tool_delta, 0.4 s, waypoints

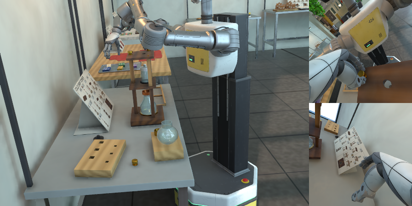R -303 412 2056, 0 100 0, -65 0 -76, 89, tips 10 -1 133, 26 104 135, 7 104 135, -11 44 71. L -61 321 1762, 0 100 0, -90 0 -45, 15, tips 16 -34 133, 26 -65 135, 4 -67 135, -11 -47 60. Base. Camera 727, -3 35 94, 100 7 0

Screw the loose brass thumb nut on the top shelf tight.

R501500500500500500501t500500500i500500500m500500500r500500500 L501500499500500455503t500502499i500498500m500499500r500500500 B500500500
